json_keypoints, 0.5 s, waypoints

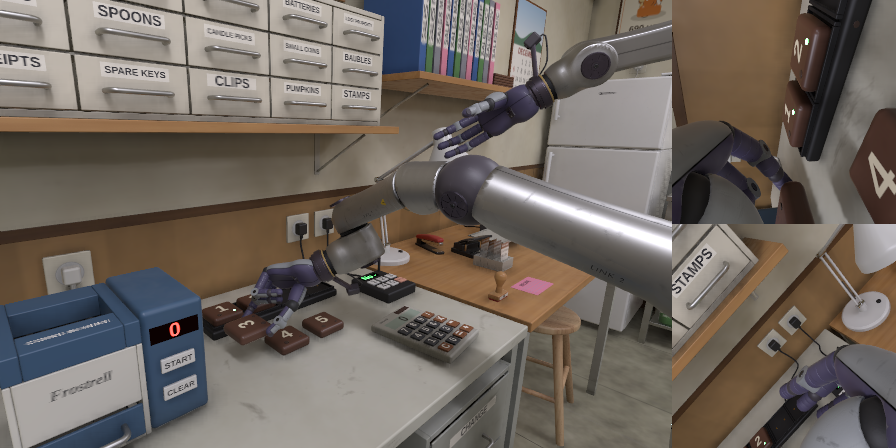R 546 50 448, 38 86 -35, 75 -50 -42, 106, tips 16 -12 136, 28 115 137, 5 116 138, -18 116 134. L 722 400 75, -6 76 -65, -98 -15 -9, 34, tips 16 -11 137, 26 -93 138, 6 -31 79, -11 -28 70. Camera 98 752 442, 73 -64 -24, -66 -75 2
{"right": {"points": [500.9, -53.3, 489.9, 499.0, 81.3, 474.6, 593.4, 18.0, 421.3], "thumb": [16.4, -12.1, 135.7], "index": [28.4, 114.7, 137.3], "middle": [5.5, 115.6, 137.8], "ring": [-17.6, 115.8, 133.9]}, "left": {"points": [729.0, 309.4, 152.8, 695.4, 396.3, 72.5, 748.7, 404.6, 77.3], "thumb": [16.1, -11.3, 136.9], "index": [26.3, -92.6, 138.2], "middle": [5.5, -31.3, 79.3], "ring": [-11.0, -27.9, 70.4]}}

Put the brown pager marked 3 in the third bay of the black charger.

{"right": {"points": [500.8, -53.2, 489.9, 498.9, 81.3, 474.5, 593.3, 18.0, 421.3]}, "left": {"points": [703.9, 274.1, 158.5, 734.7, 360.4, 78.5, 769.8, 344.0, 83.9], "thumb": [20.6, -42.4, 131.8], "index": [23.3, -62.0, 132.3], "middle": [5.5, -31.2, 79.1], "ring": [-10.9, -27.9, 70.3]}}
